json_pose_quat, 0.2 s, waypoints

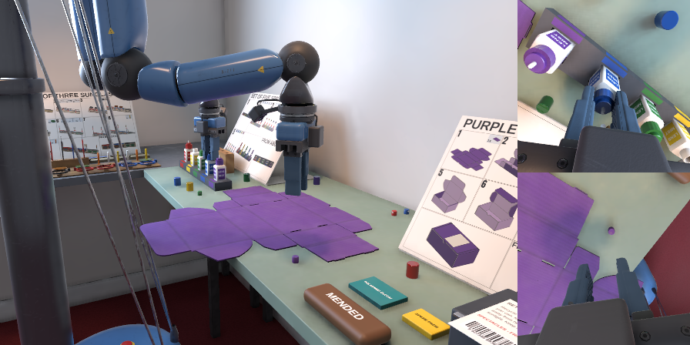R 337 -412 147, 0 0 -100, -77 -64 0, 30. L 401 202 88, 0 0 -100, -45 89 0, 23. Base. Camera -81 -1070 366, 44 86 -24, 89 -46 -1
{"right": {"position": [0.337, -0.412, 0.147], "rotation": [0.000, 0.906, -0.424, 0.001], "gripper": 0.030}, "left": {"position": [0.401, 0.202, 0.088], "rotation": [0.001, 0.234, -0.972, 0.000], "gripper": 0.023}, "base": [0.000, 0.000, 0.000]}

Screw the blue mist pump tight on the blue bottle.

{"right": {"position": [0.337, -0.411, 0.147], "rotation": [0.000, 0.908, -0.419, 0.001]}, "left": {"rotation": [0.001, 0.217, -0.976, 0.000], "gripper": 0.000}, "base": [0.000, 0.000, 0.001]}
